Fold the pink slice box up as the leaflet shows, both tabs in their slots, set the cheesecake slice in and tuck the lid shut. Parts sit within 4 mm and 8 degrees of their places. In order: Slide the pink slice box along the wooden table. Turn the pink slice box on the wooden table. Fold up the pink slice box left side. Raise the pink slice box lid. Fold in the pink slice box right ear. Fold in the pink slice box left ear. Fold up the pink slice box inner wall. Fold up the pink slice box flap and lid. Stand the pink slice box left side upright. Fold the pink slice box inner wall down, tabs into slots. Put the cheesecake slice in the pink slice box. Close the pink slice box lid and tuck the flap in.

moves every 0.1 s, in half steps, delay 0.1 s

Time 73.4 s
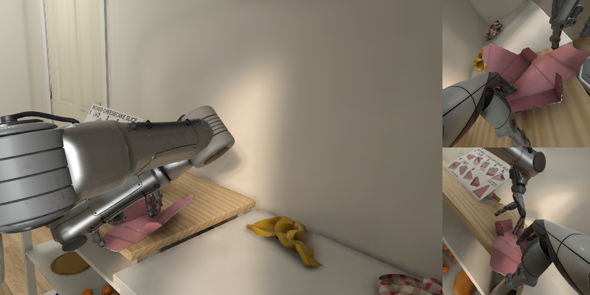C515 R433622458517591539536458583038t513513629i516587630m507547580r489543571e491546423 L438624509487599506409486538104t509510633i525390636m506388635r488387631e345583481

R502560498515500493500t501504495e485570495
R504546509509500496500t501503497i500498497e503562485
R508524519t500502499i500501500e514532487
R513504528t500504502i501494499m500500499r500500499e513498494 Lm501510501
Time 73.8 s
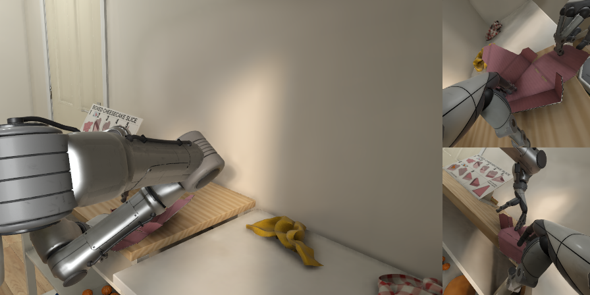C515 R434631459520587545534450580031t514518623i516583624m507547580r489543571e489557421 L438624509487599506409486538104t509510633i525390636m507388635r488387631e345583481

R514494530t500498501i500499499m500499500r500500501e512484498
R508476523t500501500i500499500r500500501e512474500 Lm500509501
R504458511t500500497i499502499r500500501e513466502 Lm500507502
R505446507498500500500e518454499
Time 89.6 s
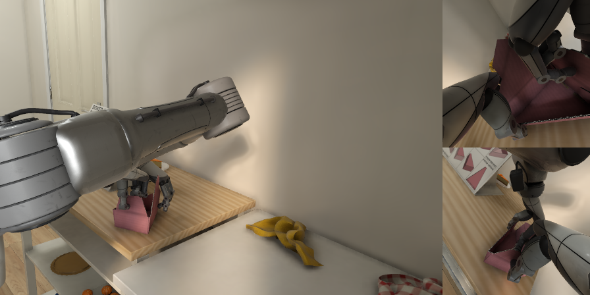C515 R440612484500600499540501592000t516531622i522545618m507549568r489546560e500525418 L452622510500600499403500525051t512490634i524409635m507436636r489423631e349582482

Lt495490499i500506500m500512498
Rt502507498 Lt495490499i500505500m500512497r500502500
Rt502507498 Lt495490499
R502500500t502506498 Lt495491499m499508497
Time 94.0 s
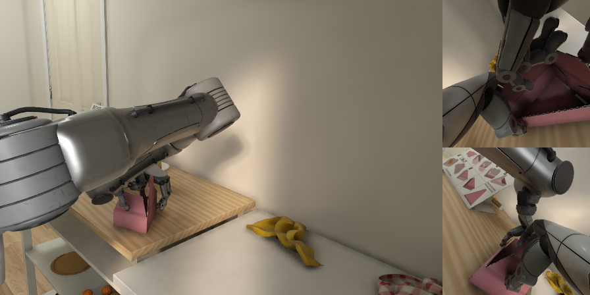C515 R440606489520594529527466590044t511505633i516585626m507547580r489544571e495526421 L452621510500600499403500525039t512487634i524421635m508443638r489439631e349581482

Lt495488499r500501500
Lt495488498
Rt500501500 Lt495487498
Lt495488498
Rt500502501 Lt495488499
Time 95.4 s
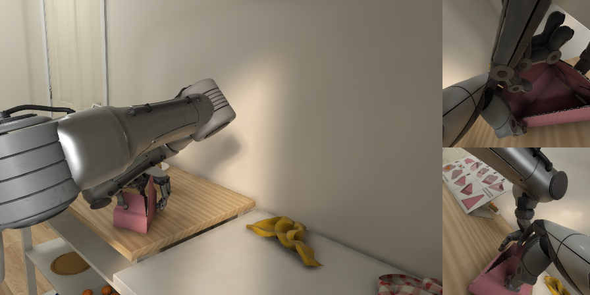C515 R439605492522591536526459587047t511503633i516585626m507547580r489544571e493527422 L452621510500600499403500525039t512487634i524421635m508444638r489439631e349581481

R507508515t501505500 Lt495487498m499508496
R507512515 Lt495487498
R508516513 Lt495487498
R508514509 Lt495487499
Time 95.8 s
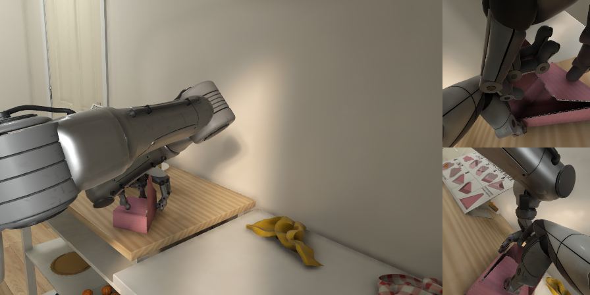C515 R440607495522591536527459587046t511503633i516585626m507547580r489544571e493529422 L452621510500600499403500525039t512487634i524421635m508443638r489439631e349581481

Lt495487499
R500500490e498498500 Lt495487499
R495488472500500500500i500502500e502488498 Lt495487499
R487476452502500500500e506482497 Lt495487499
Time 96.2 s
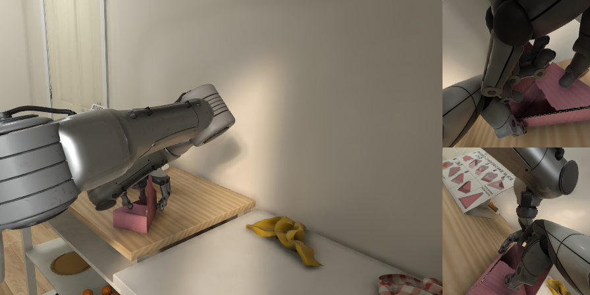C515 R440607494522590537526458587040t512509633i516585626m507547580r489544571e493528422 L452621510500600499403500526039t512487634i524421635m508444637r489439631e350581482

R480468437e506482497 Lt495487498
R476468425t500498499e502486498 Lt495487498
R472478412500500498500t499497500i500499500e498496500 Lt495488498m498510496
R472488405t500498500e494504503 Lt495488498m498509496
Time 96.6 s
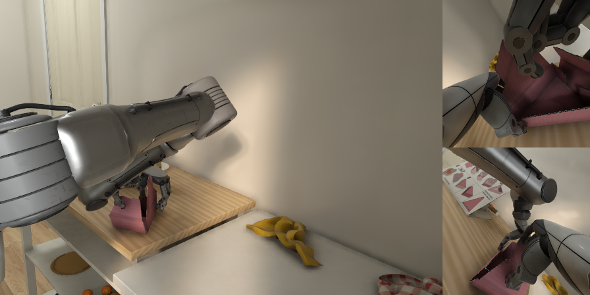C515 R436602481522590538526457586043t512508633i516586626m507547580r489544571e493526422 L452622509500600499403500525039t512487634i524421635m508443638r489439631e349581481

R476504401498500500500t500500501e493516505 Lt495488498
R481522406496500501500t500502500e493532505 Lt495488499m499511495
R489534427494500501500t500503499e493536505 L500500498t495488499e502496502
R493546452490500502500t501503498e494538501 Lt495488499
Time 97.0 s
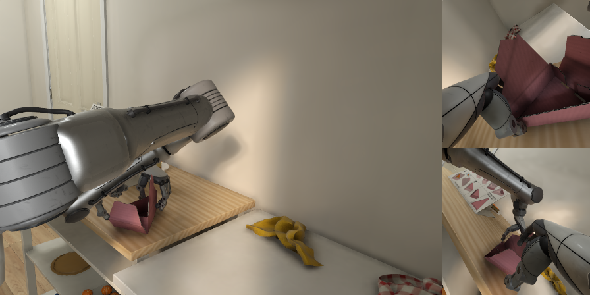C515 R432604463522590537526458587042t512507633i516585626m507547580r489544571e492531423 L452622509500600499403500525039t512487634i524421635m507444638r489439631e349582482

R496548478490500502500t501503497e498532502 Lt495487499m499508497e504494499
R502542500e500526502 Lt495487498m499510495
R505520517496502501500t500502497 Lt495487498m499508496
R507510527t500502497 Lt495488499m499510495
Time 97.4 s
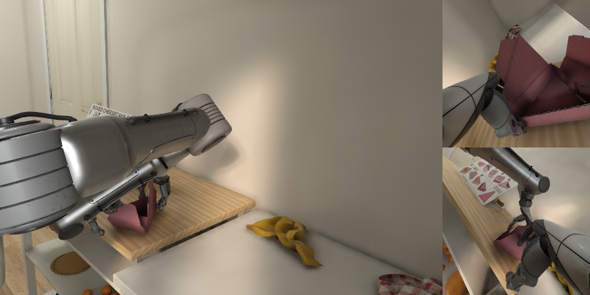C515 R431613460521592533526462589039t512511630i516585626m507547580r489544571e491536423 L452622510500600499403500525039t512487634i524421635m508444638r489439631e349581482

R512494541t501503497 Lt495487499m499507497
R517490550498498500500e515478491 Lt495487499
R520486553496498503500t501503498e517468491 Lt495487498m498508496
R520490553492500503500 Lt495487498
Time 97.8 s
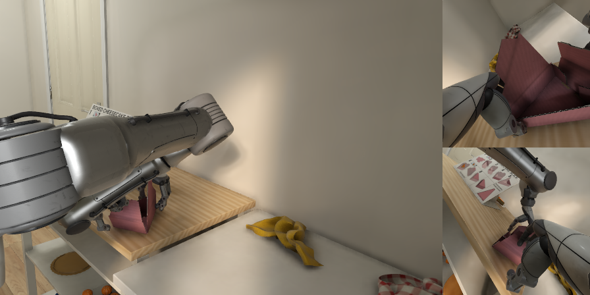C515 R434612469521593531527464590036t513514627i516585626m507547580r489544571e493532422 L452621510500600499403500525039t512487634i524421635m508444638r489439631e349581482

R518500554491500504500 Lt495487498m498510495
R517508550489500504500t500501499 Lt495488498
R515514538487500504500i500501500e508494497 Lt495487499
R510518523487500506500e504496497 Lt495487499
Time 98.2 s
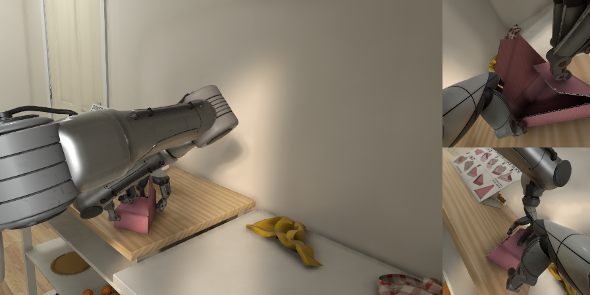C515 R437614480519596522528474592033t514516625i516585626m507547580r489544571e495529421 L452622510500600499403500525038t512487634i524421635m506444637r489439631e349580482

R504520511485500507500e504500497 Lt495487499
R503522506481500508500i500501501 Lt495487498e504504501
R503516504479500506500 Lt495487499m500509496
R502516498479500506500 Lt495487499
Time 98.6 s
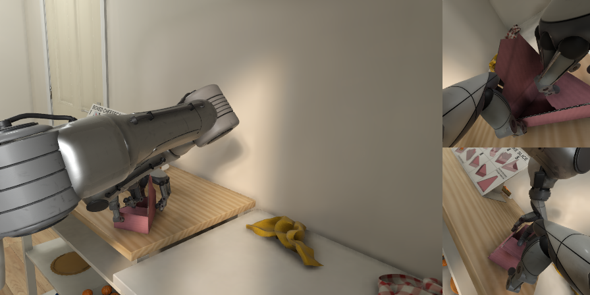C515 R438618482515598511529485595034t514516625i516586626m507547580r489544571e495528421 L452621510500600499403500525038t512487634i524421635m506444637r489439631e349581482

R499516492481500506500 Lt495487498m500510495
R499508492485500505500 Lt495487498m499508496
R499504494489500504500 Lt495487498
R499500496492500503500 Lt495487499
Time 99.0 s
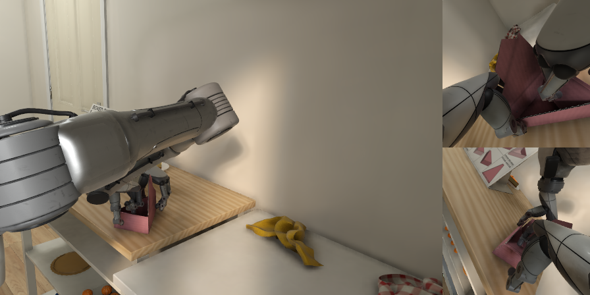C515 R438621481511599498529498596034t514516625i516587627m507547580r489544571e494528421 L452622510500600499403500525038t512487634i524421635m507444637r489439631e349581482

Lt495487499m499510496
Ri501499499 Lt495487499
Lt495487498m500510495
Ri501498499 Lt495487498
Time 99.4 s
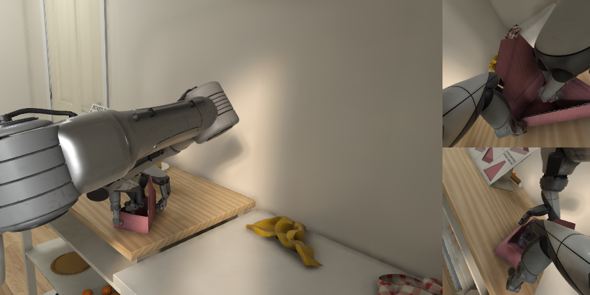C515 R437621481510599496529501596034t514516625i516587626m507547580r489544571e495528421 L452622510500600499403500525038t512487634i524421635m507444638r489439631e349581482

Lt495487499m500508496
Ri500498500 Lt495487499
R501500496t501502497 Lt495487499m498507497
R501502496t501504497i500499500 Lt495487498m498508496
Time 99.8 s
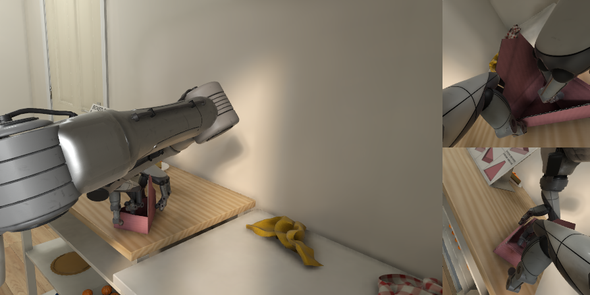C515 R437621481510599496529501596033t514517623i517586626m507547580r489544571e495528421 L452622510500600499403500525038t512487634i524421635m507444638r489439631e349581482

R501504496 Lt495487498m498509495
R502506498 Lt495488498m499510495
R502506498t500501500 Lt495488498
R504506497t500501500 Lt495488498
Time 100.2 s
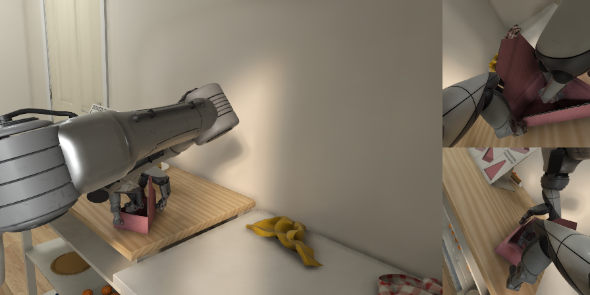C515 R438622481510599496529501596030t515520622i517586626m507547580r489544571e495529421 L452622510500600499403500525038t512487634i524421635m507444637r489439631e349581482

R504506497498498500500t501502500 Lt495488499
R504506497494498501500 Lt495488499
R504508497491496504500t500502500 Lt495488499
R504510497489496504500 Lt495487499
